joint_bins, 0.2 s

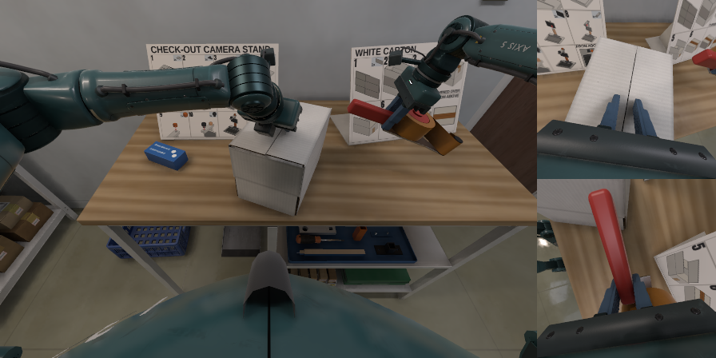R joints 102 40 -114 55 -57 74 102, 611 -307 1020, 10 30 -95, 99 -7 8, 22. L joints 91 21 -90 101 54 -69 65, 547 -27 1054, 62 -26 -74, -39 -92 0, 24. Torso joints 428. Base. Head 0 48. Camera 108 0 1354, 67 0 -74, 0 -100 0

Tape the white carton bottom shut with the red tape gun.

127 133 138 126 140 129 123 0 128 128 128 128 128 128 128 56 128 128 128 128 128 128
